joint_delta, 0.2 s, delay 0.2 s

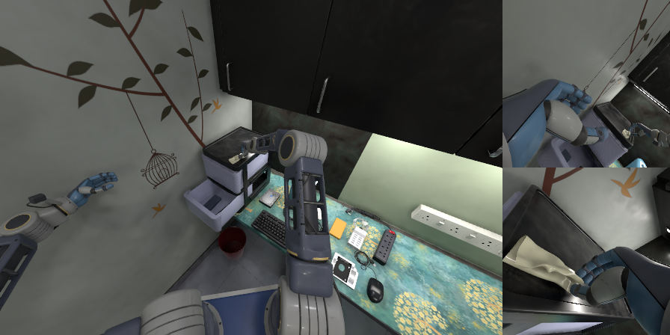R joints 14 52 25 79 -2 -1 -22, 924 -73 435, 31 9 -95, 91 26 32, 12, tips 13 28 104, 18 52 105, 3 53 105, -11 52 102. L joints 102 90 94 94 -4 43 5, 631 433 573, 32 -95 0, -95 -32 0, 44, tips 12 -11 104, 18 -68 106, 3 -68 105, -11 -68 102. Torso joints 759. Camera 146 -10 999, 75 -10 -65, -13 -99 0

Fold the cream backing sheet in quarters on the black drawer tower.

R404523379314515801559507t500496500i500503500m500503501r500503500 L500500500500500500500501t500500500i500500500m500500500r500499500
